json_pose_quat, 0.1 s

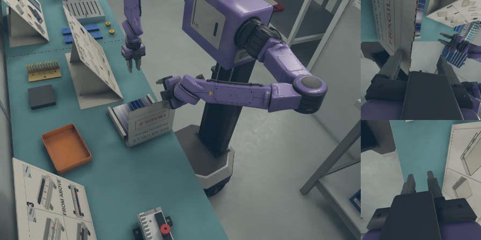R 375 -164 948, 0 0 -100, 100 -4 0, 30. L 420 168 1087, -4 -71 -70, -2 -70 71, 80. Base. Camera 848 800 1820, -42 -51 -75, -83 54 10
{"right": {"position": [0.375, -0.164, 0.948], "rotation": [0.001, -0.722, -0.692, -0.001], "gripper": 0.030}, "left": {"position": [0.420, 0.168, 1.087], "rotation": [0.384, 0.923, -0.018, -0.012], "gripper": 0.080}, "base": [0.000, 0.000, 0.000]}

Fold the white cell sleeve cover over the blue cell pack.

{"left": {"position": [0.425, 0.152, 1.087], "rotation": [0.383, 0.923, -0.018, -0.012]}}
